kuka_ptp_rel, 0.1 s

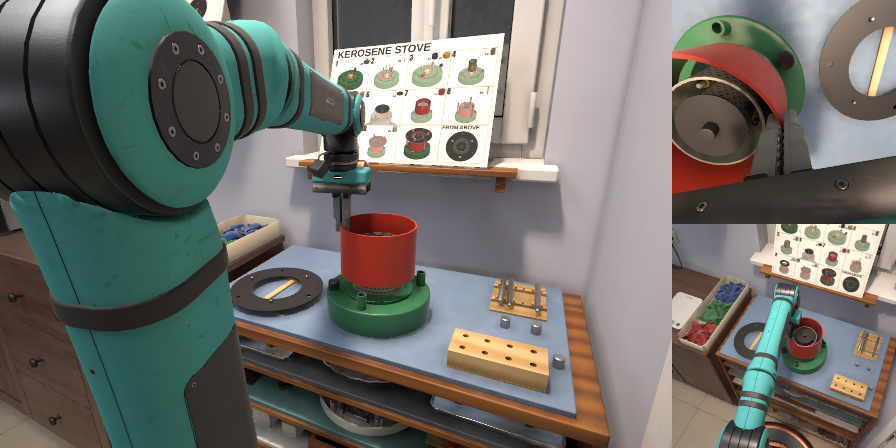R joints -24 -10 108 0 82 2, 505 203 203, 0 0 -100, -38 93 0, 3. Camera -87 -268 449, 73 61 -31, 63 -78 -3

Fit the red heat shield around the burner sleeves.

PTP_REL {A1 -0.12, A2 0.05, A3 0.65, A4 -0.26, A5 -0.69, A6 0.16}
GRIP(0.0)
